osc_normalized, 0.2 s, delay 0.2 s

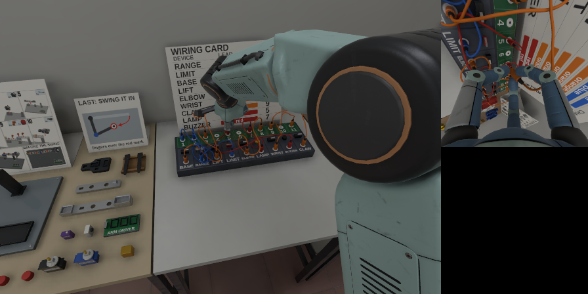R 611 47 160, 51 -25 -83, 73 -38 56, 13, tips 0 -18 146, 12 4 145, -12 4 144. Base. Camera 62 195 598, 68 -13 -72, -19 -98 0

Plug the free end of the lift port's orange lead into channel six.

[0.086, -0.075, -0.173, -0.025, -0.037, 0.014, 1.00, 0.000, 0.000, 0.000, 0.000, 0.000, 0.000, 0.000, 0.000, 0.000, 0.000, 0.000, 0.000]
